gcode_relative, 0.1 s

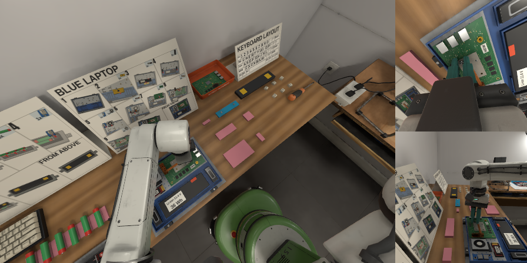R 612 142 43, 0 -1 -100, -95 31 0, 12. Base. Head -35 68. Camera 489 163 568, 31 -22 -93, -57 -82 0

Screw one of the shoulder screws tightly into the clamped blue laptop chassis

G91 G1 X0.7 Y-0.1 Z-0.3 A-0.4 B0.1 C11.3 S12.3
